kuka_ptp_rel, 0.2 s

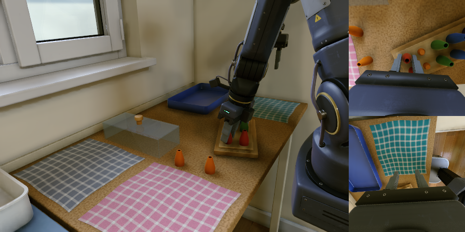R joints -23 22 -43 97 -5 61 68, 442 -330 191, 0 0 -100, -99 -14 0, 45. L joints -47 41 -25 126 -39 13 64, 381 67 49, 26 0 -97, 0 -100 1, 27. Torso joints 505. Base. Camera 24 669 397, 64 -67 -37, -73 -68 -4

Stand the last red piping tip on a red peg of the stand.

L: PTP_REL {A1 -0.01, A2 0.62, A3 -0.19, A4 -0.13, A5 -0.04, A6 -0.53, A7 0.15}
L: GRIP(23.7)
